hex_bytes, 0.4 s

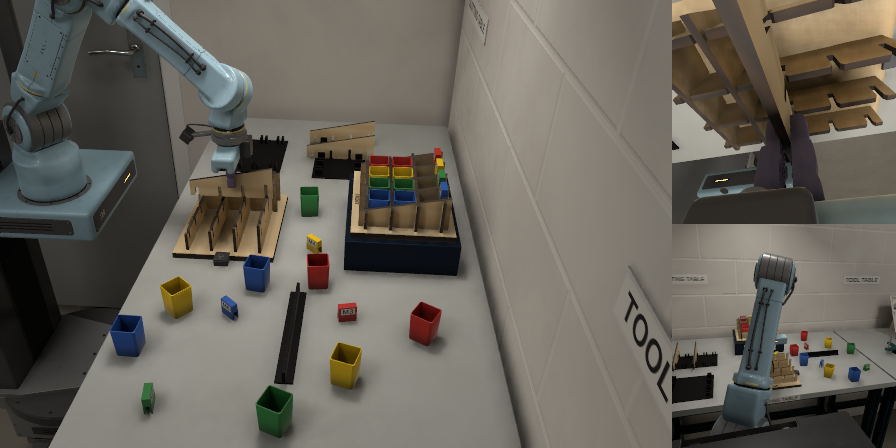R -198 617 1094, 0 100 0, -6 0 -100, 5. Base. Camera 731, 1 55 83, 100 -2 0

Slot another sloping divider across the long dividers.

802803999800800800FFF800800800
